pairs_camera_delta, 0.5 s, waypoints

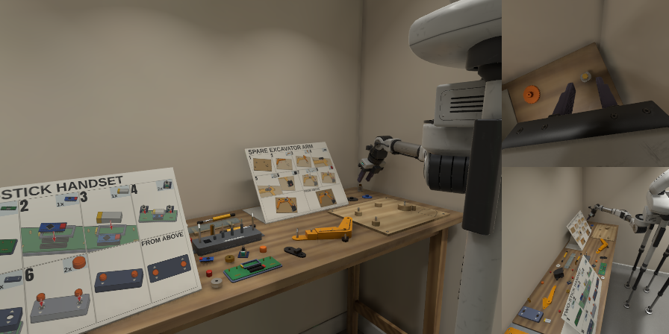R 562 60 1394, -13 74 65, 96 -8 28, 40. Base. Camera 379, -3 -99 -17

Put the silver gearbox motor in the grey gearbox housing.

position x=-6 y=+34 z=+31 rotation rx=+0.4 ry=+0.4 rz=+0.4 | base forward=+0 left=+0 turn_left=+0.0
